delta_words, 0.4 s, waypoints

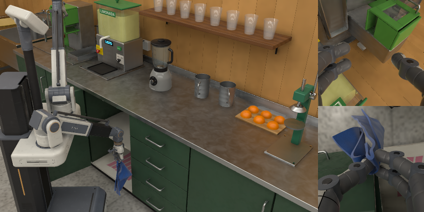R -274 1570 1992, -1 100 0, -66 -1 75, 0, tips 0 -4 145, 12 12 147, -12 11 146. L -728 666 2642, -13 56 82, -57 -72 41, 52, tips 0 36 145, 12 -34 147, -12 -34 146. Camera 2073, 0 49 87, 100 -1 0

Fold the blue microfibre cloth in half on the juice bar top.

R right 0t500521487i500481492m500483492 L right 0 open 1t500500500i500500499m500500500
